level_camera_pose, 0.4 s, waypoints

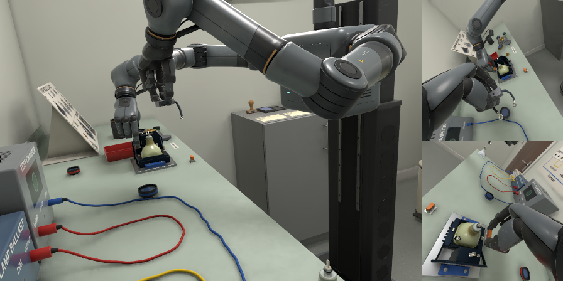R -256 238 943, 0 100 1, 7 1 -100, 8, tips 17 28 123, 25 61 125, 6 45 63, -14 43 56. L -120 94 760, 1 100 0, 57 -1 -82, 15, tips 17 -31 123, 25 -62 125, 6 -62 124, -14 -43 56. Base. Camera 322, -3 26 96, 99 10 0
R436559486500600501507501400008t500500500i500500500m500500500r500500500 L470524440501600500557499418015t500500500i500500500m500500500r500500500 B500500500

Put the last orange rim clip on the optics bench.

R438550486500600500506500400000t503511497i499489496 L470524440501600500557499418001t503481494i499512497m500507497
